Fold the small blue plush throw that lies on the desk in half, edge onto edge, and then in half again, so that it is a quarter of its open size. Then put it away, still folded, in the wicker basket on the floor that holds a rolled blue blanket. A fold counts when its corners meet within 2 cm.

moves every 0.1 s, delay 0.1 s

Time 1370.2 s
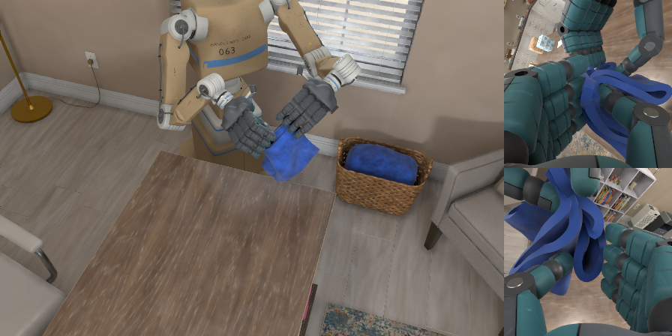C547 R514783539570540441457457420039t500466680i543531684m514531684r486531684l457531684e424817610 L533767544429542444492574567006t500521680i543489683m514489683r486489683l457489683e568780653

R503502500
hold
hold
hold
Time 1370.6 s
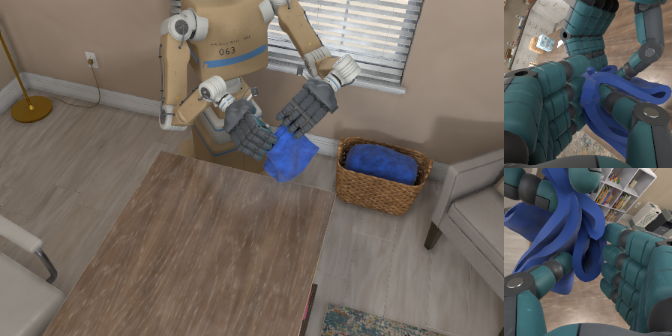C547 R515784538570540441457458420038t500467680i543531684m514531684r486531684l457531684e424818611 L534767544429542444492574567006t500521680i543489683m514489683r486489683l457489683e568780653

hold
hold
hold
hold
R500498502
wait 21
R499498502t500502500i500499500m500499500r500499500l500499500
hold
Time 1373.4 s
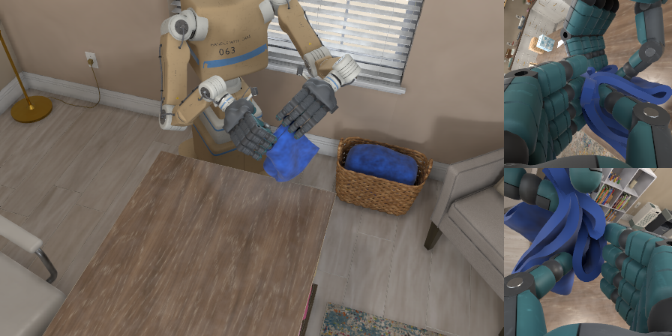C547 R515784538570540441457458420038t500467680i543530684m514530684r486530684l457530684e424818611 L533767544429542444492574567006t500521680i543489683m514489683r486489683l457489683e568780653

R498499502t500503500
R498499502i500499500m500499500r500499500l500499500
R498499502
R498498502t500502500i500498500m500498500r500498500l500498500
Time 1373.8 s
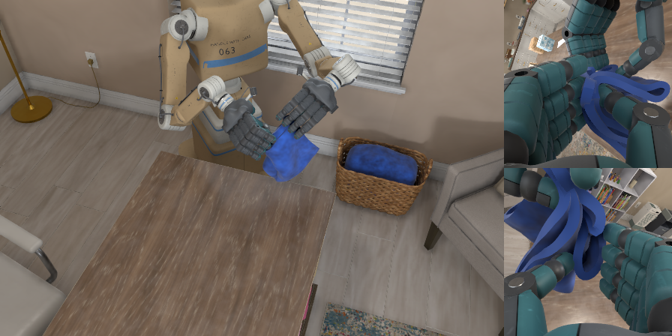C547 R514785538570540441457458420034t500469680i543529684m514529684r486529684l457529684e423818611 L533767544429542444492574567006t500521680i543489683m514489683r486489683l457489683e568780653

R499498502
hold
Rt500502500i500499500m500499500r500499500l500499500
Ri500499500m500499500r500499500l500499500
hold
Ri500499500m500499500r500499500l500499500
Rt500501500i500498500m500498500r500498500l500498500
hold
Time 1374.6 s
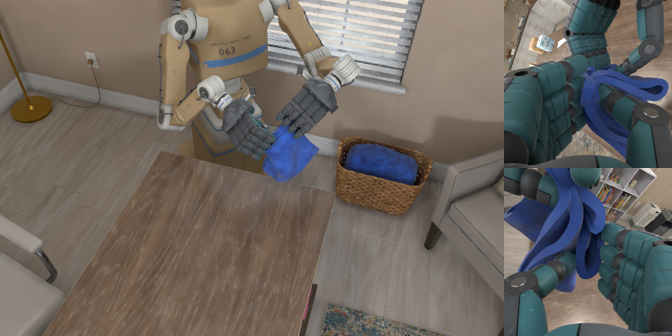C547 R514785539570540441457458420027t500473680i543525683m514525683r486525683l457525683e423818611 L533767544429542444492574567006t500521680i543489683m514489683r486489683l457489683e568780653

Rt500501500
Rt500502500
Ri500499500m500499500r500499500l500499500
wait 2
Rt500501500i500499500m500499500r500499500l500499500
hold
Rt500501500
Rt500501500i500499500m500499500r500499500l500499500
R499499501
R498501501t500501500
R497502500
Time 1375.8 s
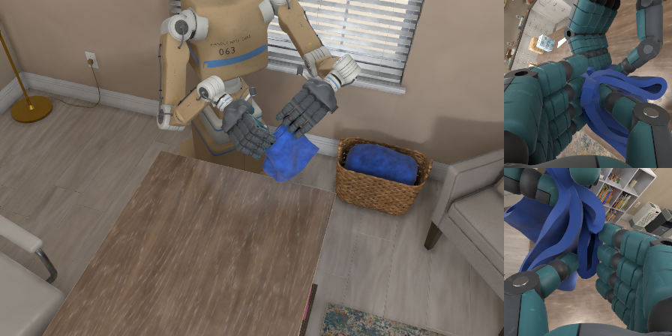C547 R513785538570540441457458420023t500475680i543523683m514523683r486523683l457523683e422818611 L533767544429542444492574567006t500521680i543489683m514489683r486489683l457489683e568780653

R497502500t500501500i500499500m500499500r500499500l500499500
R498502500
R498502501
R497502501t500501500
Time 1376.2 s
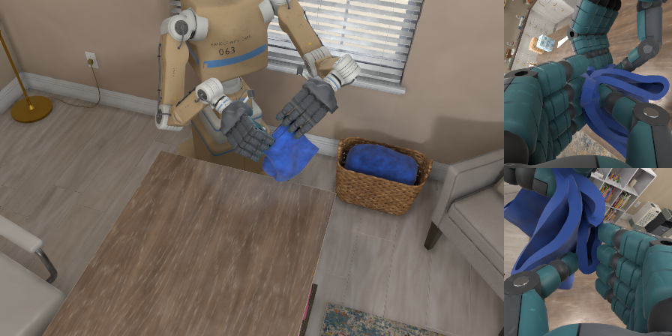C547 R512787538570540441457458420021t500476680i543523683m514523683r486523683l457523683e420819612 L533767544429542444492574567006t500521680i543489683m514489683r486489683l457489683e568780653

R497501501
R498501500
R498501500
R497502500i500499500m500499500r500499500l500499500
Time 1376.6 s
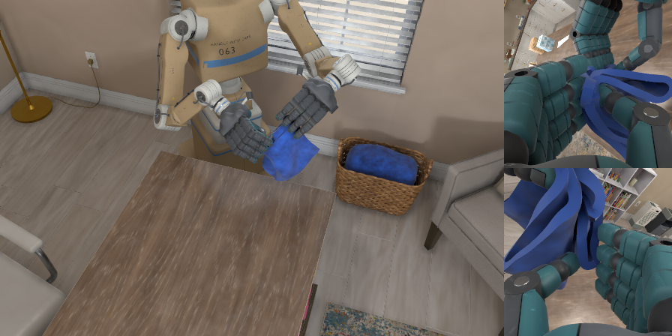C547 R511788537570540441457458420021t500476680i543523683m514523683r486523683l457523683e418819613 L533767544429542444492574567006t500521680i543489683m514489683r486489683l457489683e568780653

R497501500
R498500501
Rt500501500
hold
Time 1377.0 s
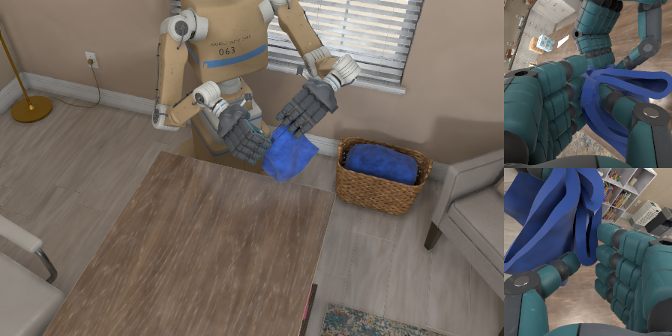C547 R510789537570540441457458420020t500476680i543522683m514522683r486522683l457522683e417819613 L533767544429542444492574567006t500521680i543489683m514489683r486489683l457489683e568780653

hold
hold
hold
R494496503499500501500
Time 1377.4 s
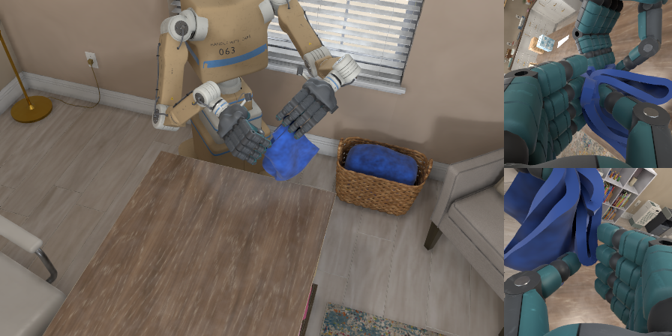C547 R510789537570540441457458420019t500477679i543522683m514522683r486522683l457522683e417819613 L533767544429542444492574567006t500521680i543489683m514489683r486489683l457489683e568780653

R488494505498500502500
R485494506497500502500t500497500i500502500m500502500r500502500l500502500
R486493505497500502500t500495501i500503500m500503500r500503500l500503500
R486493505497500502500
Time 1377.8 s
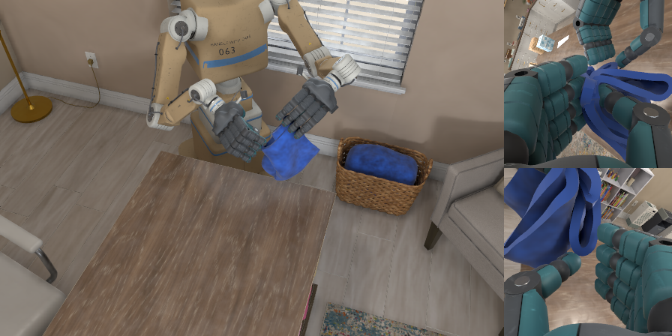C547 R504788539569540440458454422022t500475680i543523683m514523683r486523683l457523683e410818613 L533767544429542444492574567006t500521680i543489683m514489683r486489683l457489683e568780653

R487494505497500503500
R490494505494497506500
R494493505490495509500
R496494504489494510500
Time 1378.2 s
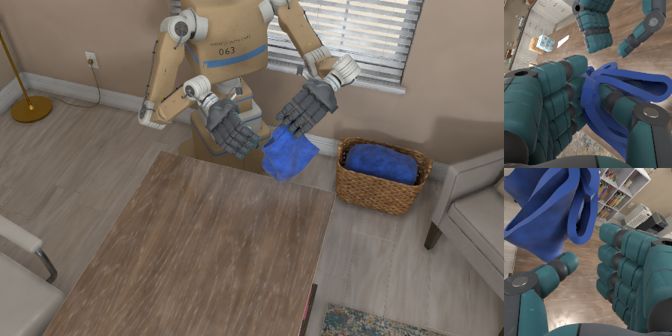C547 R500786540568540438465444425026t500473680i543525683m514525683r486525683l457525683e404815612 L533767544429542444492574567006t500521680i543489683m514489683r486489683l457489683e568780653

R496494504489494511500
R496493504489494511500
R496493505490494511500
R496493504490494510500
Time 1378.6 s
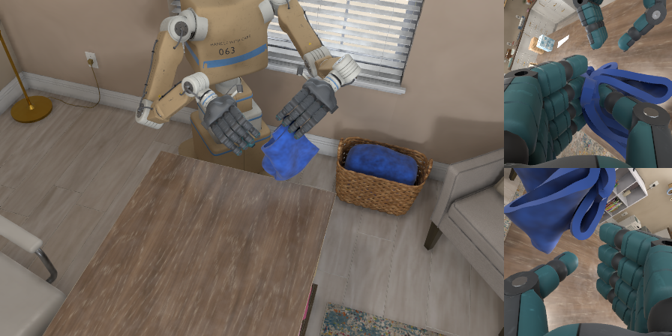C547 R498784542567541438483428433026t500473680i543525683m514525683r486525683l457525683e402813611 L533767544429542444492574567006t500521680i543489683m514489683r486489683l457489683e568780653

R496493504489494510500
R496494504489494511500
R496494505489494511500
R496493505490493510500
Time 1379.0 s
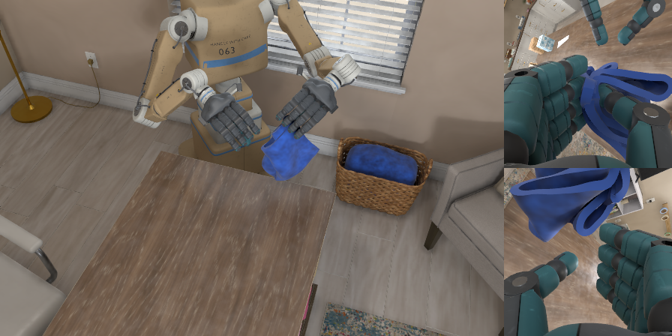C547 R496782543566542438502416446026t500473680i543525683m514525683r486525683l457525683e400811611 L533767544429542444492574567006t500521680i543489683m514489683r486489683l457489683e568780653

R496494504490493510500
R496494504490494511500
R496494504489494511500
R496493504489494510500
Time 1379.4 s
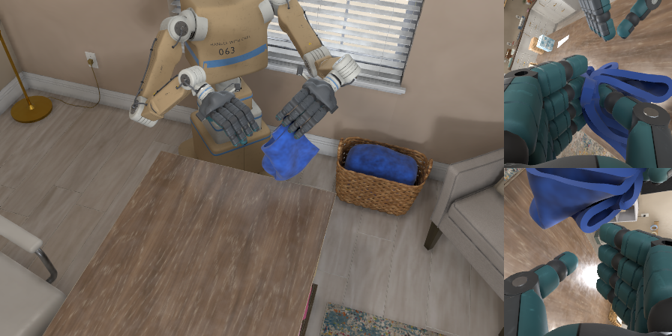C547 R494780544565543438521410461026t500473680i543525683m514525683r486525683l457525683e397808610 L533767544429542444492574567006t500521680i543489683m514489683r486489683l457489683e568780653

R496494504490494510500
R497494504490493511500
R499495504490493511500
R501496504490494511500
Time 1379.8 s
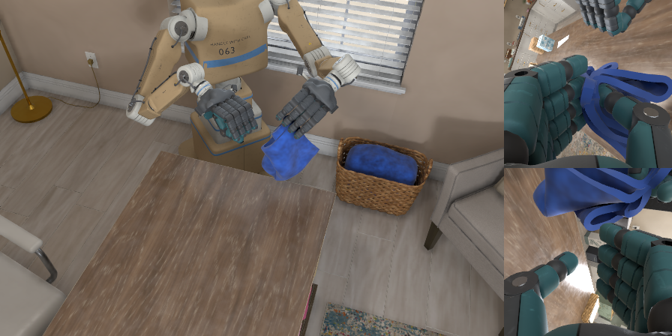C547 R493779545565544438539411478026t500473680i543525683m514525683r486525683l457525683e395806609 L533767544429542444492574567006t500521680i543489683m514489683r486489683l457489683e568780653

R502496504489494511500
R501496504489493511500
R500495503489493511500
R500495503490493511500
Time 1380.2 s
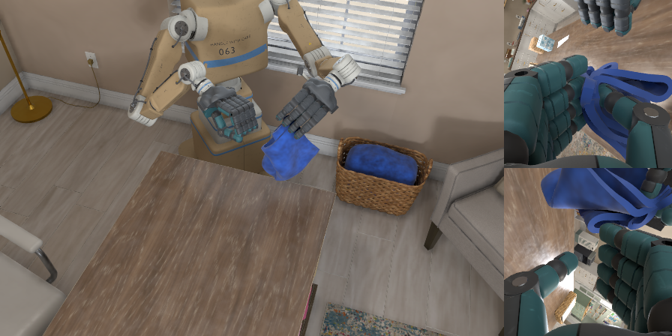C547 R493778546564544437555416497026t500473680i543525683m514525683r486525683l457525683e397806608 L533767544429542444492574567006t500521680i543489683m514489683r486489683l457489683e568780653

R501495504490493511500
R501496504490493511500
R501496504489493511500
R501496504489493511500
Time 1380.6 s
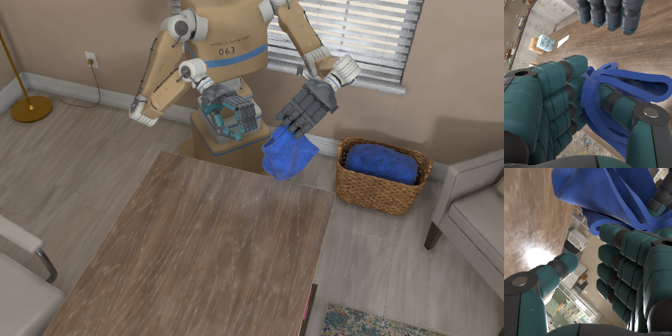C547 R494777547563545437568428516026t500473680i543525683m514525683r486525683l457525683e399806607 L533767544429542444492574567006t500521680i543489683m514489683r486489683l457489683e568780653

R501496503490493511500
R501495503490493511500
R501495504490493511500
R501496504490493511500
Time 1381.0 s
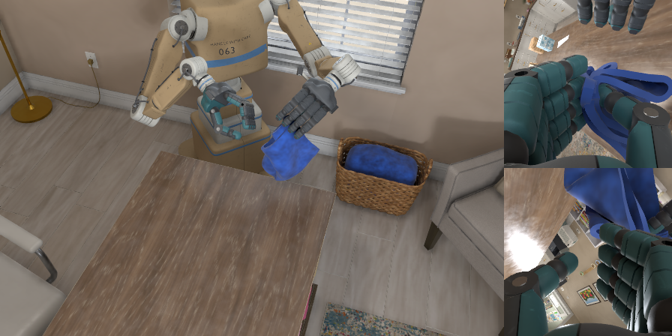C547 R494776548562546437576445534026t500473680i543525683m514525683r486525683l457525683e400805607 L533767544429542444492574567006t500521680i543489683m514489683r486489683l457489683e568780653

R501496503490493511500
R502497503490493511500
R503498503490493511500
R503498503490493511500
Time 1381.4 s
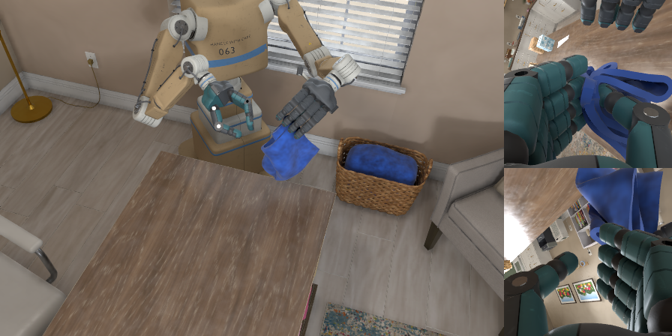C547 R495775549561547436579464550026t500473680i543525683m514525683r486525683l457525683e403806606 L533767544429542444492574567006t500521680i543489683m514489683r486489683l457489683e568780653

R503497503490494510500
R503497502491494510500
R504498502491493511500
R504498503490493511500
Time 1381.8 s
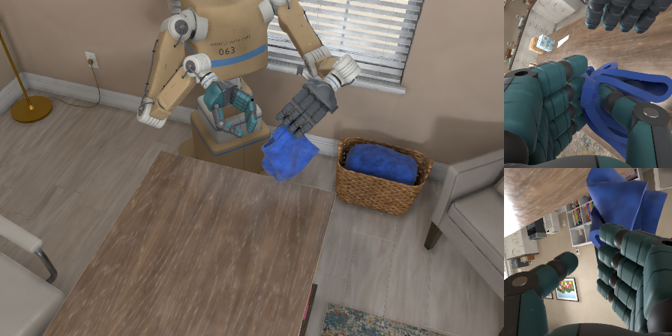C547 R496775549560548436577485562026t500473680i543525683m514525683r486525683l457525683e407807605 L533767544429542444492574567006t500521680i543489683m514489683r486489683l457489683e568780653

R503498503490493511500
R503497503491493511500
R504498502491493511500
R504498502490493511500
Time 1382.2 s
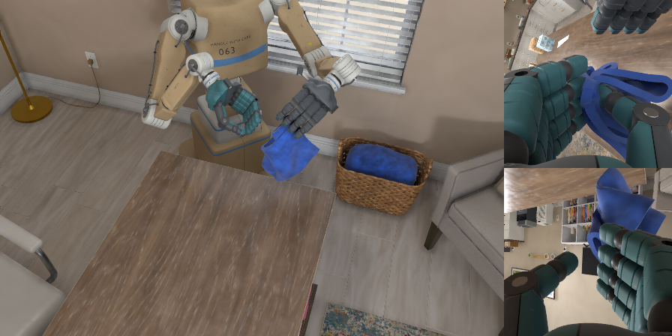C547 R498775550559548436570508571026t500473680i543525683m514525683r486525683l457525683e411808605 L533767544429542444492574567006t500521680i543489683m514489683r486489683l457489683e568780653

R503498502490493511500
R503498503491492510500
R503498503491492510500
R503498502491493511500
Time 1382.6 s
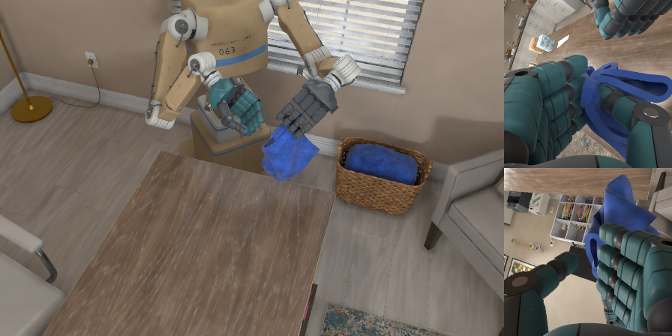C547 R499775550559549436558529576026t500473680i543525683m514525683r486525683l457525683e414809605 L533767544429542444492574567006t500521680i543489683m514489683r486489683l457489683e568780653

R504497502491494510500
R503497503495496506500
hold
hold
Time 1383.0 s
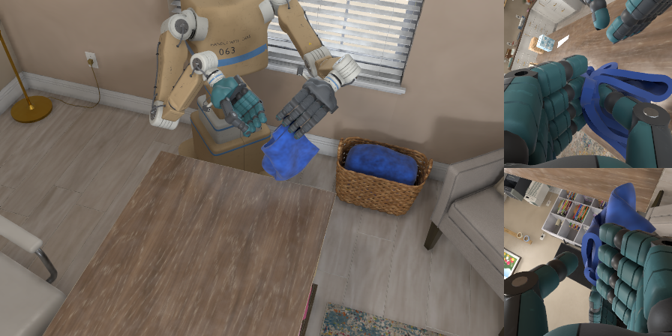C547 R500775550558550436550541576026t500473680i543525683m514525683r486525683l457525683e417809605 L533767544429542444492574567006t500521680i543489683m514489683r486489683l457489683e568780653

hold
hold
R503500499497495501500t500502500i500499500m500499500r500499500l500499500
R507502496495490503500t500505500i500496500m500496500r500496500l500496500
R507503495495489503500
